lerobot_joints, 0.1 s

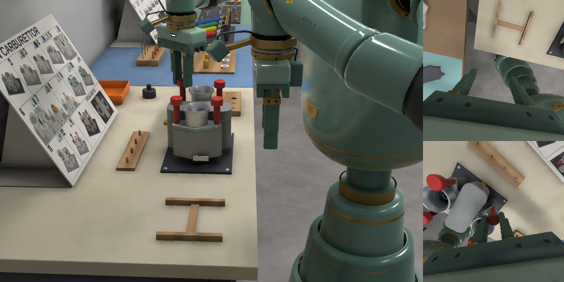R joints 69 43 -68 121 -151 129 173, 390 -175 152, 0 -1 -100, 55 -84 0, 23. L joints 64 60 -56 138 134 -134 105, 325 246 193, 0 0 -100, -28 -96 0, 72. Torso joints 374. Base. Camera 589 1008 529, -20 -89 -40, -98 22 -1
{"right_j1.pos": 68.8, "right_j2.pos": 43.0, "right_j3.pos": -67.5, "right_j4.pos": 121.2, "right_j5.pos": -151.5, "right_j6.pos": 129.4, "right_j7.pos": 173.0, "right_grip.pos": 21, "left_j1.pos": 64.2, "left_j2.pos": 60.5, "left_j3.pos": -55.6, "left_j4.pos": 137.8, "left_j5.pos": 134.2, "left_j6.pos": -133.5, "left_j7.pos": 105.2, "left_grip.pos": 65, "t1.pos": 374.5, "forward.pos": 0.0, "left.pos": 0.0, "turn_left.pos": 0.0}

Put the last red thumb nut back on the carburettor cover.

{"right_j1.pos": 69.2, "right_j2.pos": 43.3, "right_j3.pos": -67.9, "right_j4.pos": 121.3, "right_j5.pos": -150.5, "right_j6.pos": 128.5, "right_j7.pos": 169.9, "right_grip.pos": 35, "left_j1.pos": 64.3, "left_j2.pos": 60.4, "left_j3.pos": -55.7, "left_j4.pos": 137.8, "left_j5.pos": 134.2, "left_j6.pos": -133.6, "left_j7.pos": 105.3, "left_grip.pos": 65, "t1.pos": 374.4, "forward.pos": 0.0, "left.pos": 0.0, "turn_left.pos": 0.0}
